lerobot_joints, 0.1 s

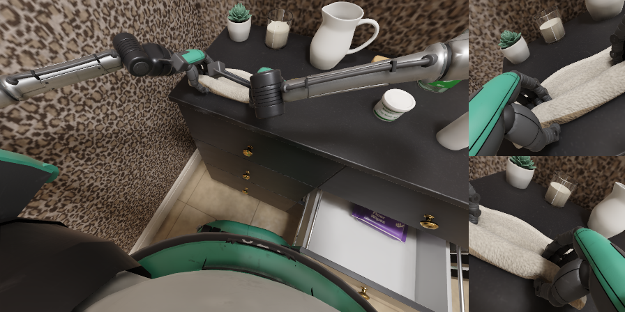R joints 106 17 -114 110 36 -74 126, 504 62 871, 23 22 -95, 96 -18 19, 31, tips 16 27 123, 21 73 125, 4 74 125, -13 72 122, -28 73 109. L joints 60 73 -66 115 59 -33 38, 533 209 869, 14 -29 -95, -95 25 -21, 34, tips 16 -26 123, 21 -74 125, 4 -76 125, -12 -74 122, -27 -74 109. Torso joints 222. Base. Head 14 55. Camera 131 17 1251, 43 14 -89, 24 -97 -4
{"right_j1.pos": 105.5, "right_j2.pos": 16.5, "right_j3.pos": -114.1, "right_j4.pos": 110.1, "right_j5.pos": 35.7, "right_j6.pos": -73.7, "right_j7.pos": 125.7, "right_grip.pos": 33, "right_thumb_x.pos": 16.0, "right_thumb_y.pos": 27.2, "right_thumb_z.pos": 123.1, "right_index_x.pos": 21.1, "right_index_y.pos": 72.8, "right_index_z.pos": 124.7, "right_middle_x.pos": 4.1, "right_middle_y.pos": 74.1, "right_middle_z.pos": 124.6, "right_ring_x.pos": -12.6, "right_ring_y.pos": 72.2, "right_ring_z.pos": 121.9, "right_little_x.pos": -27.8, "right_little_y.pos": 72.8, "right_little_z.pos": 109.4, "left_j1.pos": 59.6, "left_j2.pos": 73.2, "left_j3.pos": -65.5, "left_j4.pos": 114.7, "left_j5.pos": 59.3, "left_j6.pos": -33.0, "left_j7.pos": 38.2, "left_grip.pos": 35, "left_thumb_x.pos": 16.0, "left_thumb_y.pos": -25.9, "left_thumb_z.pos": 123.1, "left_index_x.pos": 20.9, "left_index_y.pos": -73.6, "left_index_z.pos": 124.6, "left_middle_x.pos": 4.0, "left_middle_y.pos": -75.6, "left_middle_z.pos": 124.6, "left_ring_x.pos": -12.3, "left_ring_y.pos": -73.8, "left_ring_z.pos": 121.7, "left_little_x.pos": -27.5, "left_little_y.pos": -74.0, "left_little_z.pos": 109.3, "t1.pos": 221.7, "forward.pos": 0.0, "left.pos": 0.0, "turn_left.pos": 0.0, "pan.pos": 13.9, "tilt.pos": 55.1}

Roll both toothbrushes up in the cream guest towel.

{"right_j1.pos": 105.4, "right_j2.pos": 16.4, "right_j3.pos": -114.5, "right_j4.pos": 110.2, "right_j5.pos": 34.4, "right_j6.pos": -74.0, "right_j7.pos": 126.3, "right_grip.pos": 31, "right_thumb_x.pos": 15.3, "right_thumb_y.pos": 26.6, "right_thumb_z.pos": 123.3, "right_index_x.pos": 21.1, "right_index_y.pos": 71.3, "right_index_z.pos": 124.4, "right_middle_x.pos": 4.1, "right_middle_y.pos": 71.1, "right_middle_z.pos": 124.7, "right_ring_x.pos": -12.7, "right_ring_y.pos": 68.6, "right_ring_z.pos": 121.9, "right_little_x.pos": -27.8, "right_little_y.pos": 71.2, "right_little_z.pos": 109.4, "left_j1.pos": 59.0, "left_j2.pos": 73.1, "left_j3.pos": -65.5, "left_j4.pos": 114.4, "left_j5.pos": 58.1, "left_j6.pos": -31.5, "left_j7.pos": 38.7, "left_grip.pos": 19, "left_thumb_x.pos": 15.6, "left_thumb_y.pos": -29.4, "left_thumb_z.pos": 123.0, "left_index_x.pos": 20.9, "left_index_y.pos": -69.8, "left_index_z.pos": 124.7, "left_middle_x.pos": 4.0, "left_middle_y.pos": -72.7, "left_middle_z.pos": 124.8, "left_ring_x.pos": -12.6, "left_ring_y.pos": -70.1, "left_ring_z.pos": 121.7, "left_little_x.pos": -27.5, "left_little_y.pos": -71.6, "left_little_z.pos": 109.4, "t1.pos": 221.5, "forward.pos": 0.0, "left.pos": 0.0, "turn_left.pos": 0.0, "pan.pos": 13.8, "tilt.pos": 54.9}
